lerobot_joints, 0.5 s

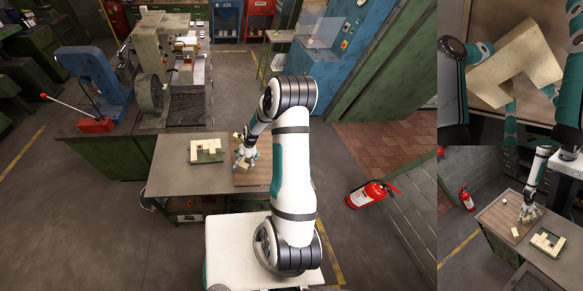R joints 2 43 111 0 25 122, 540 -19 51, 0 0 -100, -56 -83 0, 85, tips 0 -45 146, 94 -31 143, 30 44 146, -31 44 147, -100 -32 140. Torso joints 805. Base. Camera 18 182 893, 60 -4 -80, -7 -100 0
{"j1.pos": 2.4, "j2.pos": 43.4, "j3.pos": 111.3, "j4.pos": 0.4, "j5.pos": 25.2, "j6.pos": 121.6, "grip.pos": 54, "thumb_x.pos": 0.0, "thumb_y.pos": -44.6, "thumb_z.pos": 146.1, "index_x.pos": 93.8, "index_y.pos": -30.6, "index_z.pos": 142.7, "middle_x.pos": 30.5, "middle_y.pos": 43.8, "middle_z.pos": 146.5, "ring_x.pos": -30.6, "ring_y.pos": 43.8, "ring_z.pos": 146.5, "little_x.pos": -99.7, "little_y.pos": -32.2, "little_z.pos": 140.2, "t1.pos": 805.0, "forward.pos": 0.0, "left.pos": 0.0, "turn_left.pos": 0.0}

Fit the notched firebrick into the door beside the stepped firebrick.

{"j1.pos": 2.4, "j2.pos": 40.0, "j3.pos": 112.4, "j4.pos": 0.2, "j5.pos": 27.5, "j6.pos": 119.5, "grip.pos": 44, "thumb_x.pos": 0.0, "thumb_y.pos": -17.8, "thumb_z.pos": 136.2, "index_x.pos": 88.7, "index_y.pos": -28.9, "index_z.pos": 145.3, "middle_x.pos": 19.4, "middle_y.pos": 22.9, "middle_z.pos": 141.5, "ring_x.pos": -18.5, "ring_y.pos": 21.9, "ring_z.pos": 141.5, "little_x.pos": -100.3, "little_y.pos": -32.3, "little_z.pos": 139.9, "t1.pos": 805.1, "forward.pos": -0.1, "left.pos": 0.0, "turn_left.pos": 0.0}
